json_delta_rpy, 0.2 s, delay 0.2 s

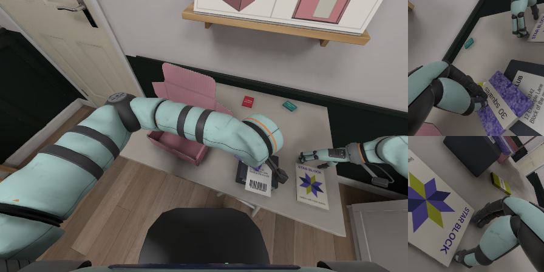R 354 -412 772, 0 0 -100, 37 93 0, 50, tips 12 7 104, 18 70 105, 4 71 105. L 359 -159 894, 0 0 -100, -77 64 0, 0, tips 13 -35 104, 18 -42 105, 3 -40 104. Base. Head 0 47. Camera 178 -3 1276, 51 0 -86, 0 -100 0

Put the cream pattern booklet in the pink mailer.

{"right": {"position": {"x": 10.2, "y": -6.9, "z": 0.1}, "rotation": {"roll": -0.3, "pitch": 0.2, "yaw": 0.7}}, "left": {"position": {"x": -0.5, "y": -0.1, "z": 0.2}}, "base": {"forward": -4.4, "left": 10.9, "turn_left": -0.7}}
